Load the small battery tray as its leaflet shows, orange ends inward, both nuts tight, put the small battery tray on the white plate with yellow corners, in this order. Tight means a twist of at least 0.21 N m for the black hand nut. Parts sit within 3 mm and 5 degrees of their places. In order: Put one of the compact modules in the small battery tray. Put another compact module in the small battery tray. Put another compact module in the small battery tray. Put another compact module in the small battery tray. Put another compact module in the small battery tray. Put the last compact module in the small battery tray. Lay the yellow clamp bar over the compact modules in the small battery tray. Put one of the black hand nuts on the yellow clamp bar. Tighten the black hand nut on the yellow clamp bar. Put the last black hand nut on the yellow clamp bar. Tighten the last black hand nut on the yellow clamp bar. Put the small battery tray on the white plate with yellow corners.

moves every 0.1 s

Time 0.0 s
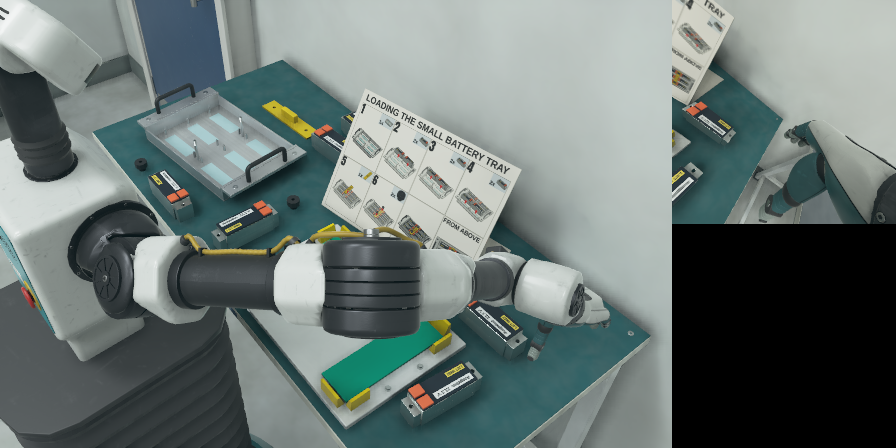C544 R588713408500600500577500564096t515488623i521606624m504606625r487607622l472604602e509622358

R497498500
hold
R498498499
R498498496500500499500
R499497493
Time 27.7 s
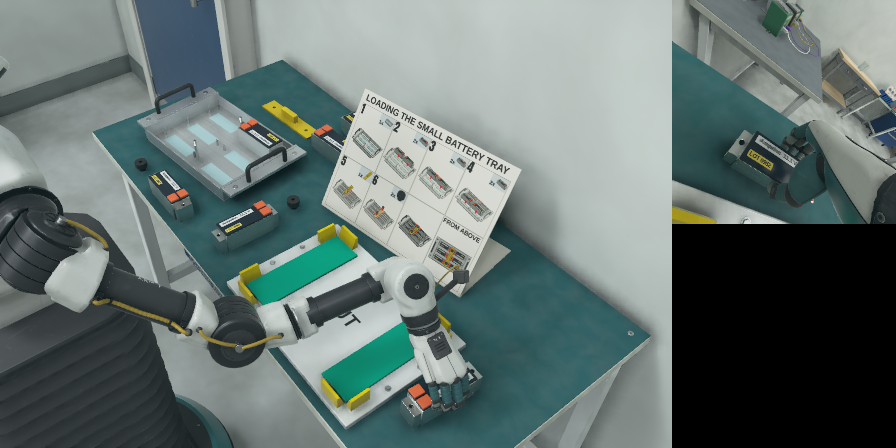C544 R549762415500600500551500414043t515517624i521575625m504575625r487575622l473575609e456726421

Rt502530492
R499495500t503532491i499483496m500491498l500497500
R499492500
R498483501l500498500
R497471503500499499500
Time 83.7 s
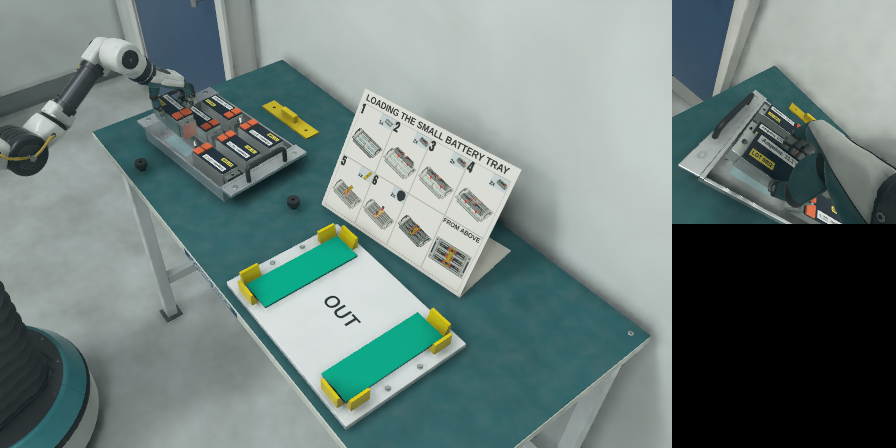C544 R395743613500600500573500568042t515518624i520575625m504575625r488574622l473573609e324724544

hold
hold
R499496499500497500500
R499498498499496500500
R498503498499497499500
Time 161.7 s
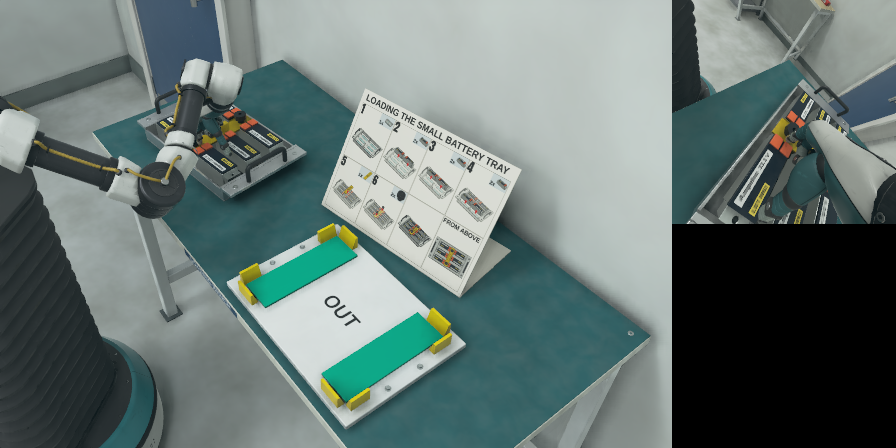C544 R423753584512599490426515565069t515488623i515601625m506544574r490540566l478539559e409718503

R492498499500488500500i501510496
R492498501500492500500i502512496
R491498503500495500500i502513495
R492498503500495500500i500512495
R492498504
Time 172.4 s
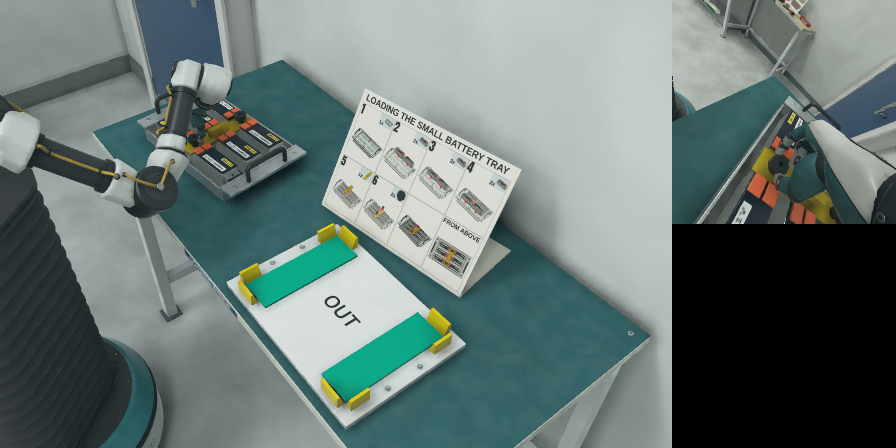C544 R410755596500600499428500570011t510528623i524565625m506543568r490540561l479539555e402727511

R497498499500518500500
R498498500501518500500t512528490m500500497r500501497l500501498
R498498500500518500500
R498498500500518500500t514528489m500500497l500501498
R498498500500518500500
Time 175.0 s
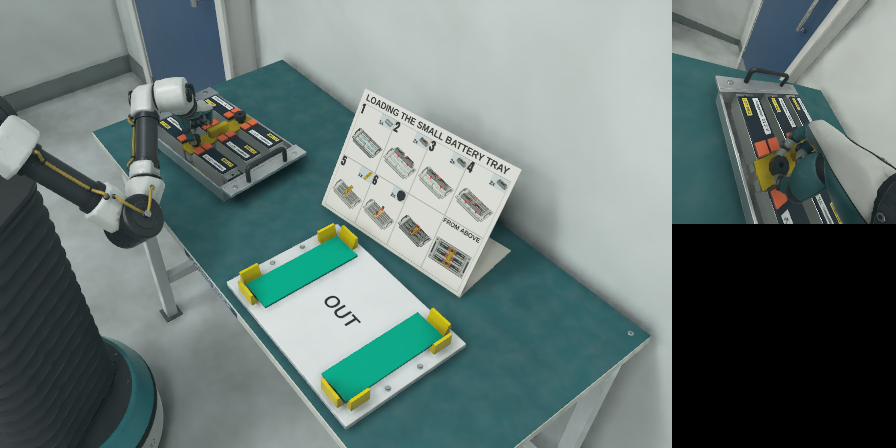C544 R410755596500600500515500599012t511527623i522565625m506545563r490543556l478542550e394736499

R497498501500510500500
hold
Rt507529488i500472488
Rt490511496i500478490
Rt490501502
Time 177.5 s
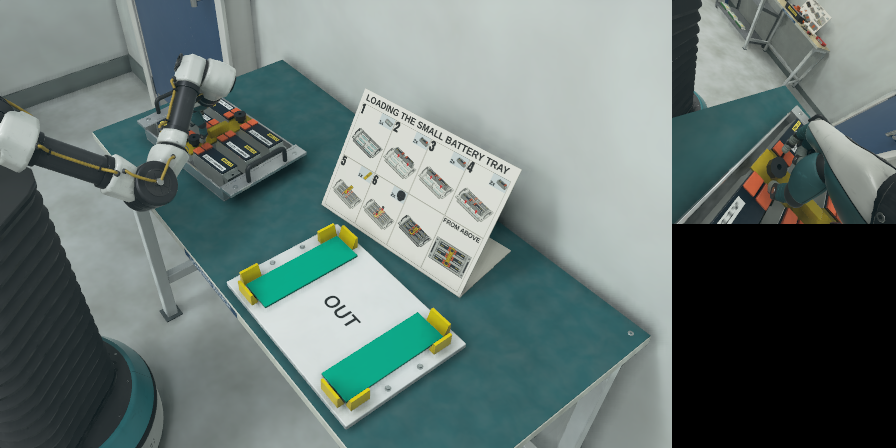C544 R409754597500600502415499553029t515516624i515577625m506543574r490540566l478539560e401726516

hold
R500498499t500503500i500498500
R500499498t501512499i501489499m500500498r500500499l501501499
R500500498t500504500i500496500m499500500r499500500l501500500
Rt501514498i501487498m500500498r500500498l500500498
R499500499t499497501i499503501m500500501r500500501l500500501
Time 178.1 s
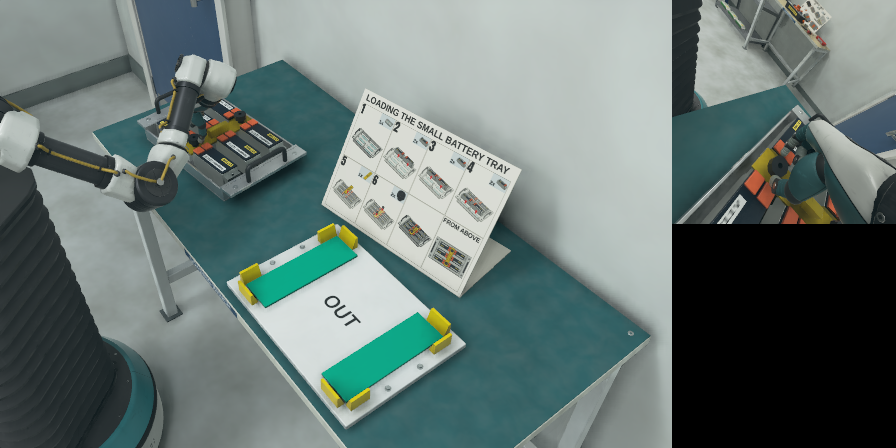C544 R410754596500600502416499554016t515525624i516569625m506543573r490540565l479539559e402726515

Rl500500501
Rt499494500i499506501
Rt500497500i500502500
Rt500499500
R499498500500501500500t500512500i500488500
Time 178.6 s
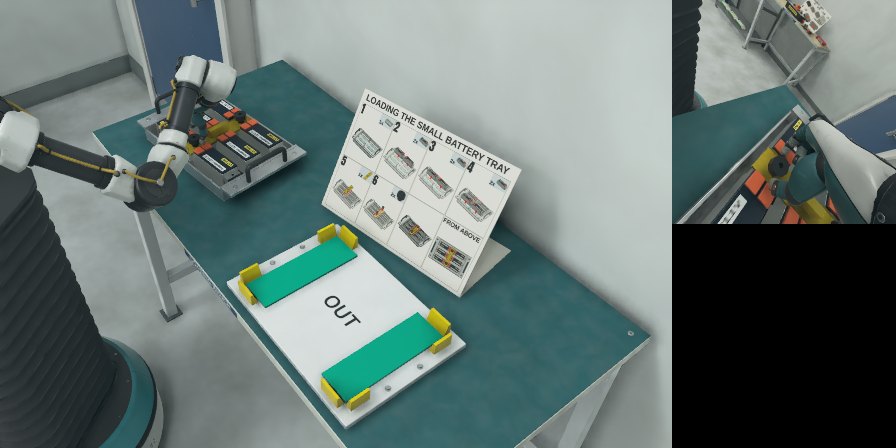C544 R410754596500600502416499554024t515520625i515573626m506543574r490540566l479539560e401726515

R499499500500502500500t501510499i501492499m500500499r500500499l500500499
R499500499500503500500t500505500i500496500m500500501r499500500l501500500
R499499499500503500500t501508498i501491498m500501500
R498499499500505500500t502519494i502479494m500500497r500500498l500500498
R498499499500508500500t504530489i505469488r501500497l500500497
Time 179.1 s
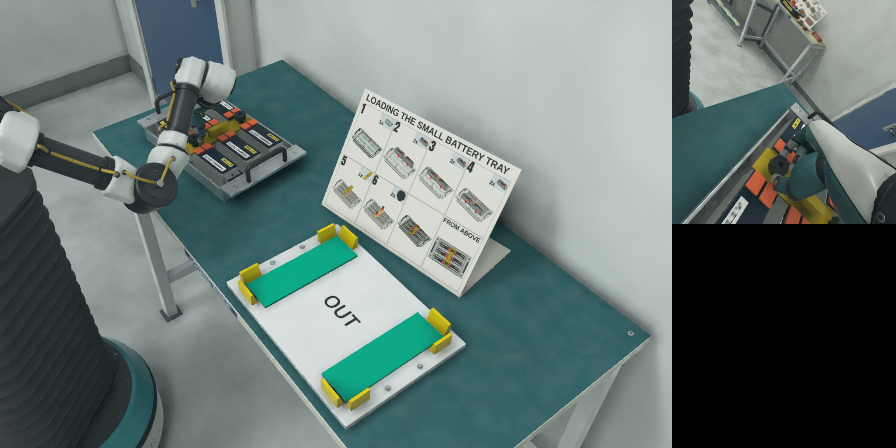C544 R410755596500600501419499558014t514526624i515566626m506544573r490540565l479539559e402726514

R499498499500511500500t505532488i506469487m500500497
R500498500500515500500i506470487m500500497r500500497l501501497
R500498500500517500500t508531488m500500497r500500497
R500498500500519500500t509530489i505472488m500500497r500500497l501501498
R501498500500516500500t512529490i505473489m500500497r500500497l500500498
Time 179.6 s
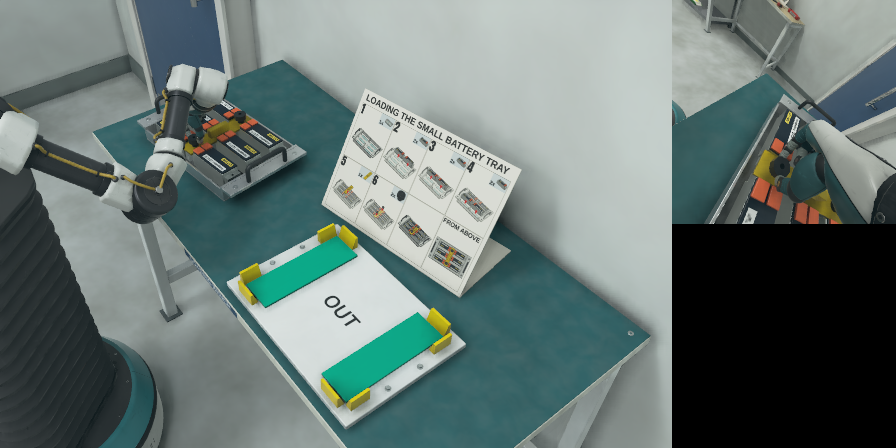C544 R409755596499600501435499576013t508527624i517565625m507544568r490540560l479540555e403726506

R500498500500512500500t513527491i503474490m500500497l500500498
R499498499500508500500t513528490i500473489m500500497r500501497l500500498
R498498499500507499500t513530489i499471487m500500497l500501498
R497498499500506500500t514530488i495471486m500501498
R496498499500506500500t515530488i492471485r499501499l500501499
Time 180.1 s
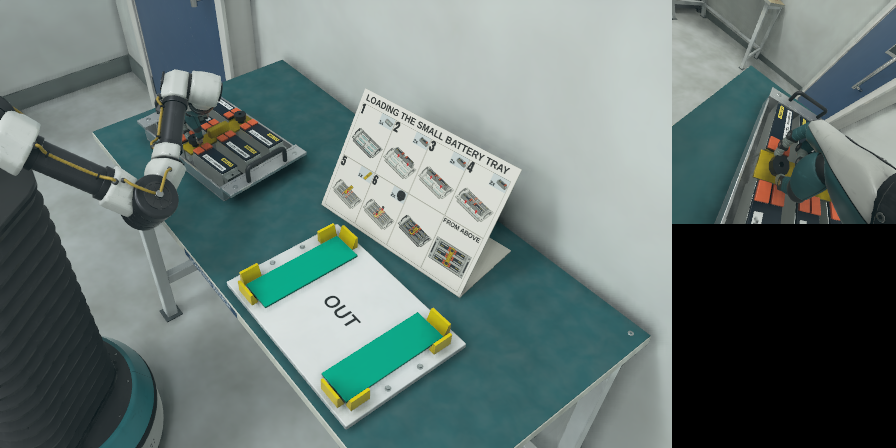C544 R409755596499600501448499585010t506529623i522563625m507544563r491541557l479541552e404726502

R500498501500509499500t520531488i499471486
R500499500500500500500t523531488i502474489r499502499
Rt524532488i503475490
hold
hold
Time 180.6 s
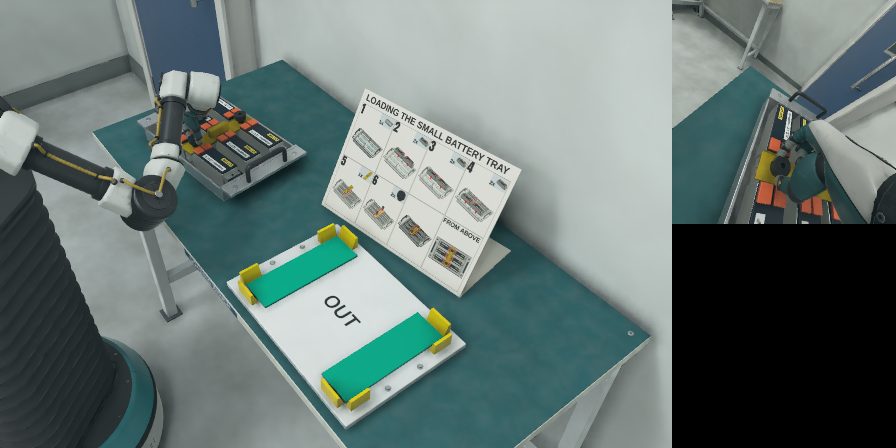C544 R410755596499600501448499586012t510528624i522564626m507545563r490543556l478541551e404725502

Ri498471487
Rt518530488i497471486
R497499499500504500500t518529488i498471487
R500498501500510500500t518529489i501475489
R505498502500514499500t499514495i503481493
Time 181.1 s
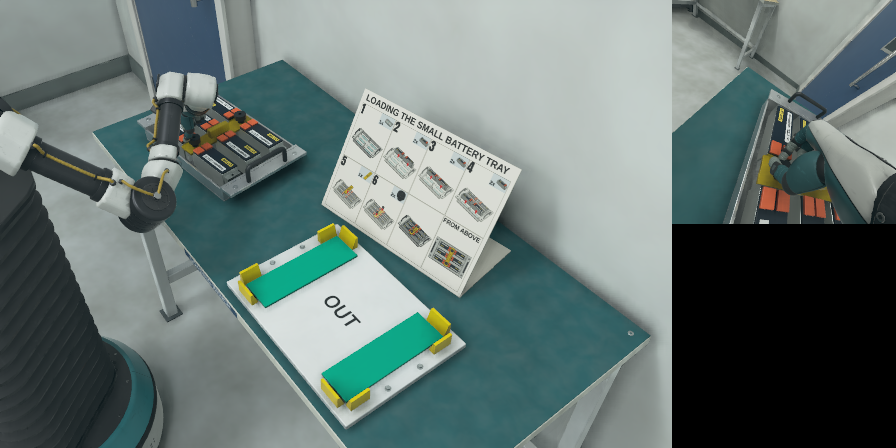C544 R408755597498600501453498588000t529550616i517559624m507545563r490543556l478541551e404726501

R506498499500514499500t489498502i502483493
R505497497500510499500t489496504i500484494
Rt489494504i500487495
Rt491491505i501489496
Rt491488505i501493497
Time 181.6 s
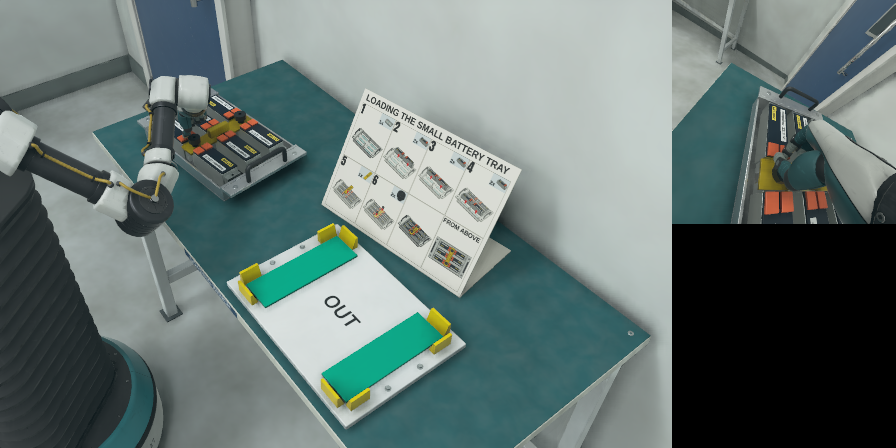C544 R407755597498600501465498594000t526552616i517558624m507545563r490543556l478541551e403727499

Rt490485506i500496499
R507497498t492483507i500497499
R507495498t490478507i499503500m500500502r500499502l500500501
R507493498t490471508i499513501m500499504r500499504l501499503
R507492498t490470506i499516501m500499510r500498509l501498507
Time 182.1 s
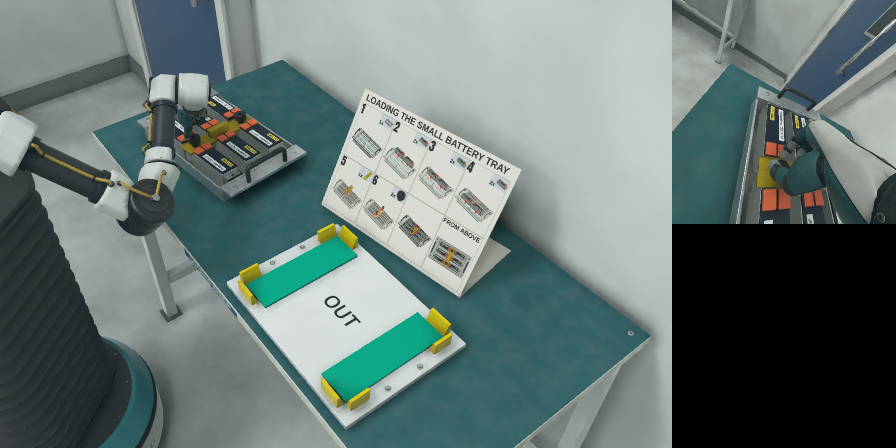C544 R409753596499600501466498594007t524534622i516568625m507544566r490542559l479541553e404726498

R506492499t489472504i499514500
R500494501500496500500t493484501i500507500m500500506
R496496501500489500500t497496500i500502500r500500502l500500502
R496497501501480499500
R498498500501472499500t501503500
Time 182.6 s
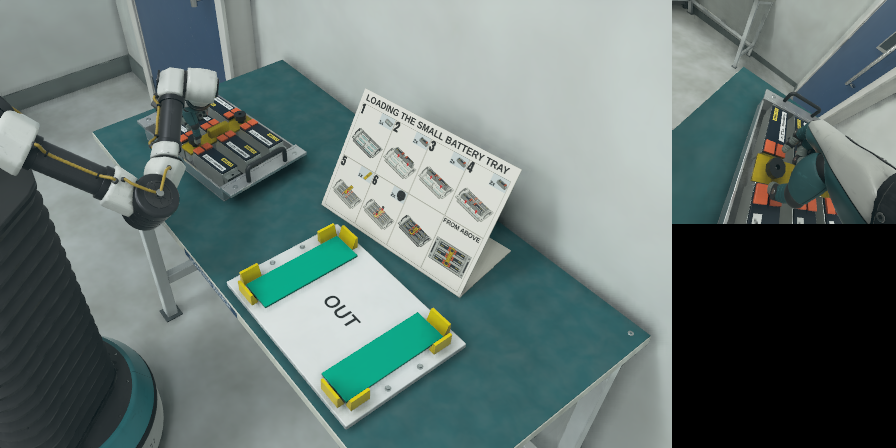C544 R409752596499600501448498585031t515515624i515578626m507543574r490540566l479539559e405724501

R500498499501469500500
R500498500501470500500t500501500
R499498500500476500500
R498499500500483499500
R498502499500490499500
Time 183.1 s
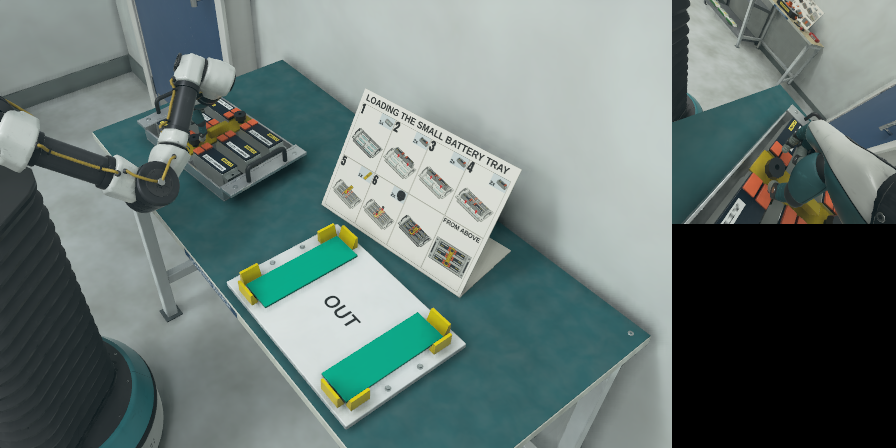C544 R409752597499600502418498557029t515516624i515578626m507543574r490541566l479539559e403725513

R499505499500495500500
R499504499500498500500
R499500499
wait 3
Rt500501500i500499500
R499499500t501509499i501491499m500500499r500500499l500500499
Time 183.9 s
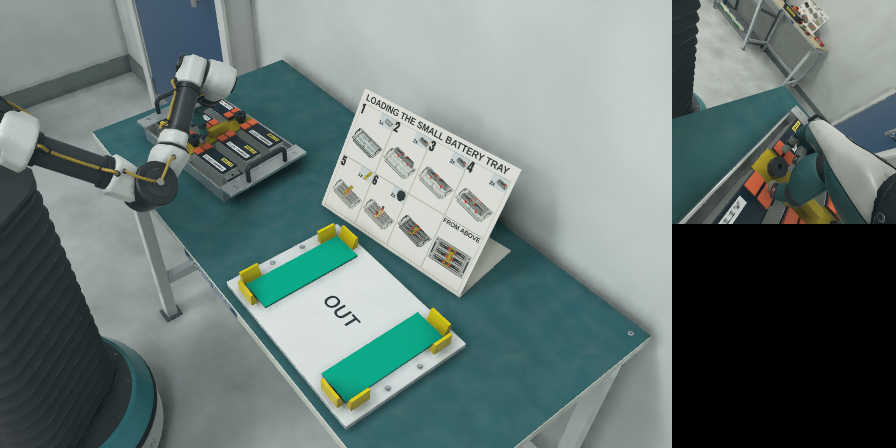C544 R409753596499600502416498554029t515516624i515577626m507543574r490541566l479539559e402726515

Rt500501500i500498500m499500500r500499500l500499500
Rt501510498i501490498m500500499r500500499l500500499
R499498499t499499500i499501500m500500501r500500501l501500501
R499499499
R499500499i499504501
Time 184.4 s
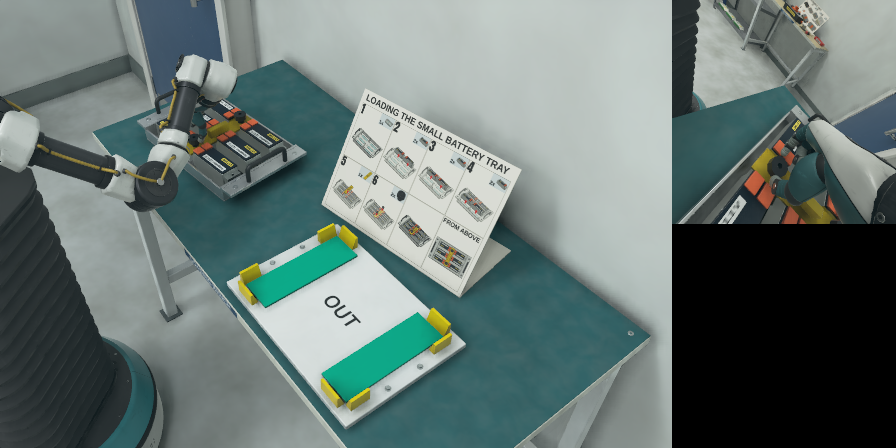C544 R410754596499600502416498554021t515522624i515572625m506543574r490540566l479539559e402726515

hold
hold
hold
R499499499500501500500t500508500i500491500
R499500499500502500500t500503500i500497500
R499499499500503500500t501513498i502487497m500500498r500500498l500500498
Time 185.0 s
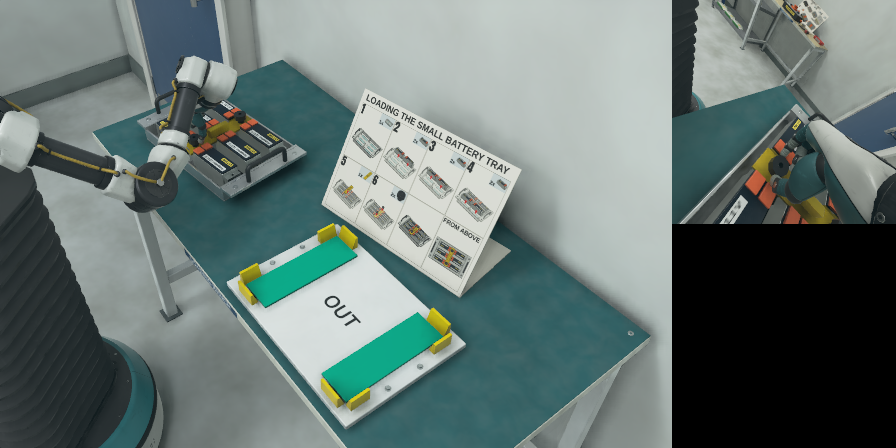C544 R410754596499600502417498555016t515525624i515568626m506543575r490540566l479539560e402726514

R499498500500504500500t500503500i500494500m500500499r500500499l500500499
R499498500500506500500t500501500i500498500
R499498499500509500500t501513497i501487496m500500499r500500499l500500499
R499498499500513500500t503525492i504476491m500500497r500500497l500500498
R499498499500516500500t504530489i504472488l501500497
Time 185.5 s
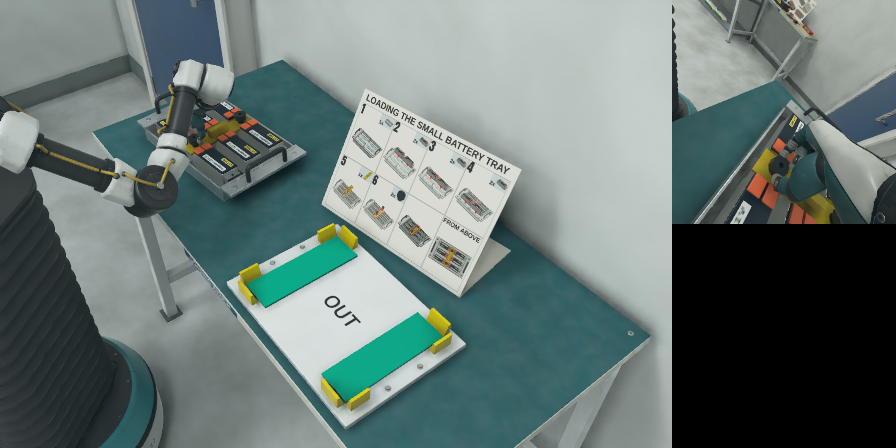C544 R410755596498600502423498564013t514526624i515566625m506544573r490540565l479539558e403726510

R499498500500518500500m500500497r500500497
R498498499500518500500t506530489i498472487m500500497r500500497l501501498
R497497500501518500500t506528490i488482492m500500497l500501498
R499497502501518500500i491479490m500500497r500501497l500500498
R503497506501519500500t514526491i498477490m500500497l500500498
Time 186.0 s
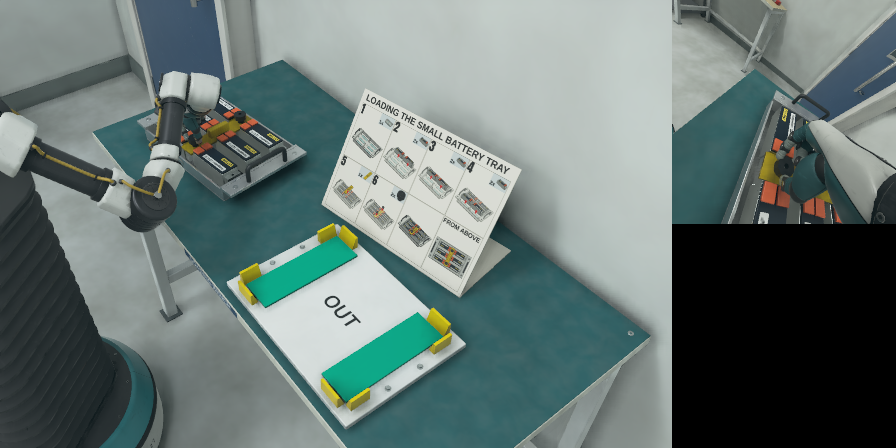C544 R408755594498600501448498585007t500530622i520560624m506544567r490540560l479540554e404725501

R501500503500497500500
Rt519528492i502478490m500500497r500501498l500501498
hold
hold
Rt515529491m500501499r500501499l500501499
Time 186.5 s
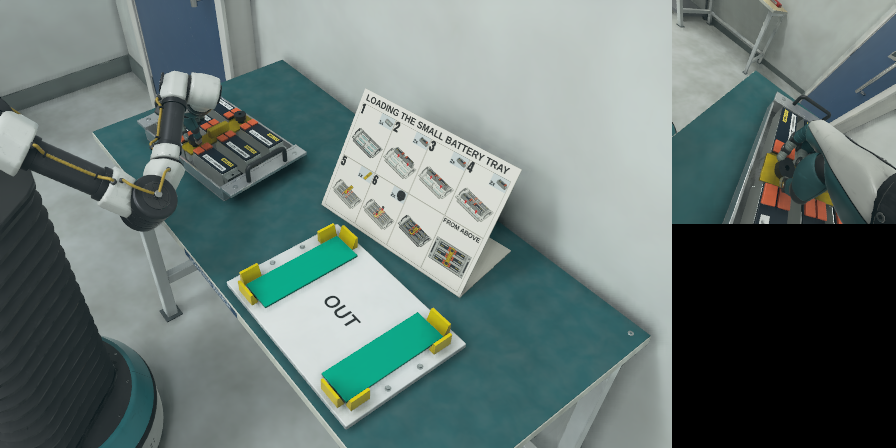C544 R408755595497600501445498583008t501528622i519559624m506544563r490542557l478541551e405725501

Rt510520495i500483493
R503499503t503506499i499495498
R503498503t500498500i500501500m500499501r500499501l500499501
R503496503t500496500i500503500
R503495502500500499500t502494500i500506500
R502495502500496499500t509487501i498517501m500500505r500499504l501499504
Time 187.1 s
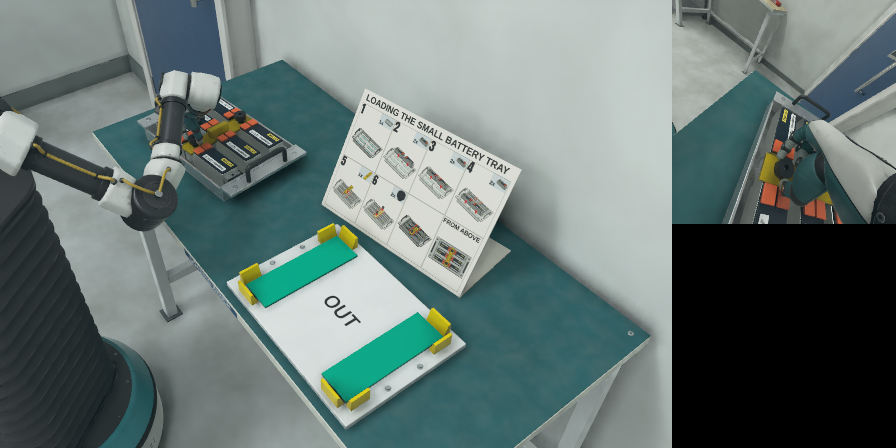C544 R408754595497600501445498583015t500524622i520564624m506543564r490541557l478541552e405725501

R501497502500490499500t511491502i497519501m500500506l501499503
R499498501501481500500t510495502i496512501m500500506
R498498500501475500500t506500501i497501500m500500506r500500502l501499503
R498498499501476500500r500500502
R498498499501482500500t502501500r500500502
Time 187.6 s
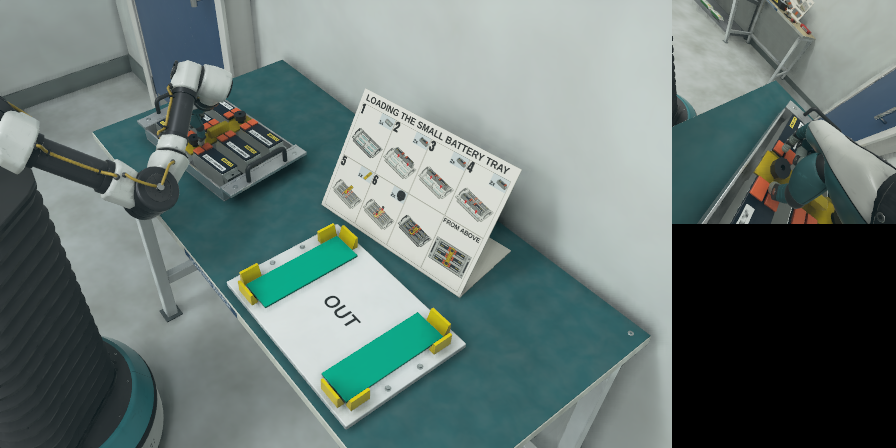C544 R408754595498600501422497563030t513516624i515578625m506543573r490540562l479539557e403726510

R499498499500489499500r500500502l500500502
R499498500500494499500m500500501r500500502
Rr500500502
R499498499l500500501
hold
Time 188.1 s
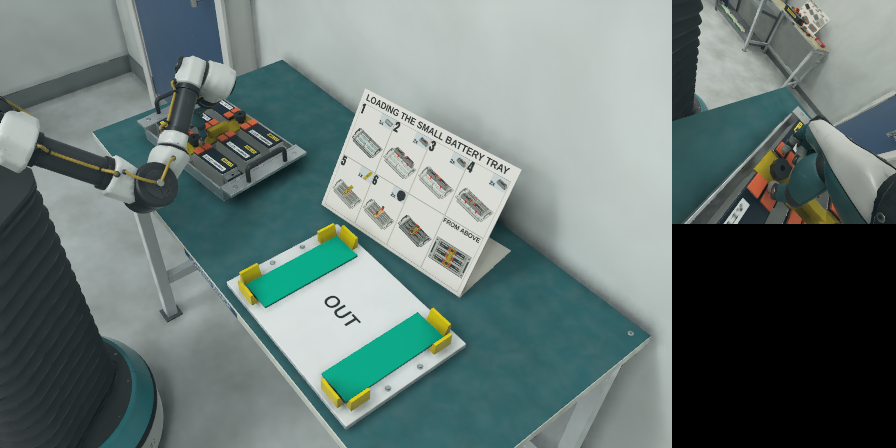C544 R409754595498600502416498554029t514516624i515578625m506543574r491540565l479539559e402726514

hold
R499498500
R500497501
R501497502499500499500
R501497502
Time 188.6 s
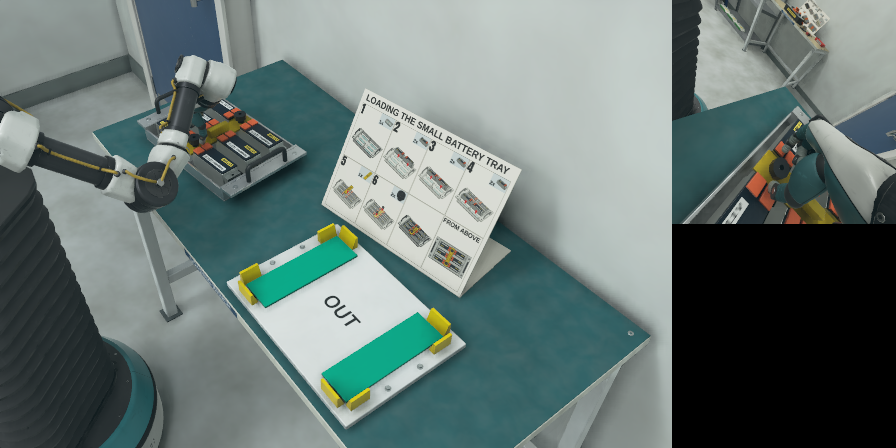C544 R409754596499600501416498554029t514516624i515578625m506543574r490540565l479539559e402726515

R500498501499499499500
hold
hold
hold
R499498500t501503500i500497500
Rt501512498i501488498m500500498r500500499l500501499
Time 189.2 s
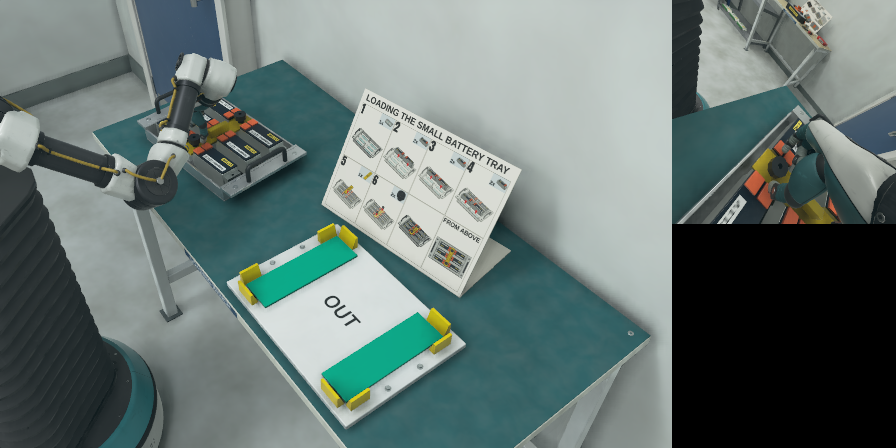C544 R409754596499600500415499553029t514516624i515577625m506543574r490540565l479539559e401726516

R499499500t501504500i500496500m500501500r499500500l500501500
R499500500t501513498i501488498m500500498r500500498l500501499
Rt500497501i499503501m500500501r500500501l500500501
hold
Rt499494501i499507501
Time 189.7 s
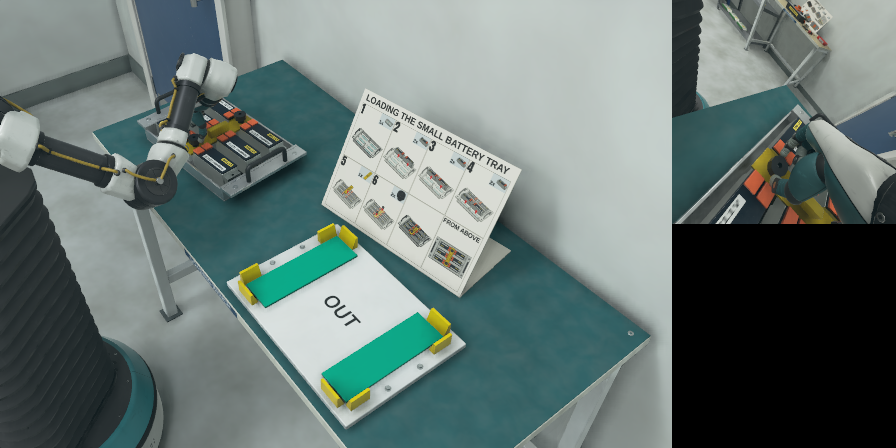C544 R410754597499600500415499553020t515523624i515571625m507543574r490540566l478539559e401726517

R499498499t500497500i500503500
Rt500499500i500501500
R499499499500501500500t500512500i500488500
R499500499500502500500
R499500499500503500500t500503499i500497499
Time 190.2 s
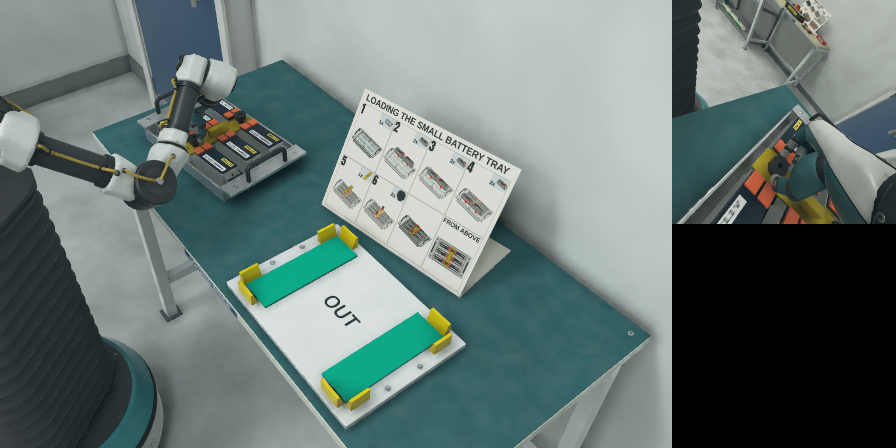C544 R410754596499600500416499554014t515526625i515567626m507543574r490540566l478539560e401726516

R499499500500503500500t501511496i502490496m500500498r500500498l501500498
R499499500500505500500t503522492i504479492m500500497r500500497
R498498500500508500500t503529490i504473490m500500497r500500497l501500497
R498498499500511499500i504474490m500500497r500500497
R498498499500515499500t504529489i504473489m500500497r500500497l500500498
